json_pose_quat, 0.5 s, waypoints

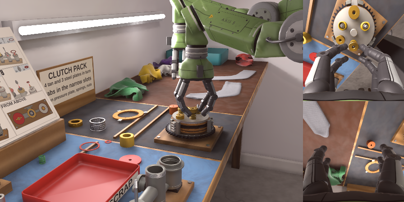R 455 -338 141, 1 0 -100, -12 99 0, 126, tips 18 -74 147, 18 74 147, -18 74 147, -18 -74 147. L 353 -11 104, 0 0 -100, -93 -37 0, 28, tips 18 22 147, 18 -22 146, -18 -21 146, -18 21 146. Base. Camera 247 833 391, 25 -92 -29, -96 -26 -1
{"right": {"position": [0.455, -0.338, 0.141], "rotation": [0.003, -0.061, 0.998, 0.000], "gripper": 0.126, "thumb": [0.018, -0.074, 0.147], "index": [0.018, 0.074, 0.147], "middle": [-0.018, 0.074, 0.147], "ring": [-0.018, -0.074, 0.147]}, "left": {"position": [0.353, -0.011, 0.104], "rotation": [0.001, -0.827, 0.563, 0.001], "gripper": 0.028, "thumb": [0.018, 0.022, 0.147], "index": [0.018, -0.022, 0.146], "middle": [-0.018, -0.021, 0.146], "ring": [-0.018, 0.021, 0.146]}, "base": [0.000, 0.000, 0.000]}

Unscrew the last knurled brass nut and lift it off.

{"right": {"rotation": [0.000, -0.058, 0.998, -0.001]}, "left": {"position": [0.371, -0.015, 0.104], "rotation": [0.000, -0.403, 0.915, 0.001], "gripper": 0.021, "thumb": [0.018, 0.017, 0.147], "index": [0.018, -0.018, 0.146], "middle": [-0.018, -0.018, 0.146], "ring": [-0.018, 0.017, 0.146]}}
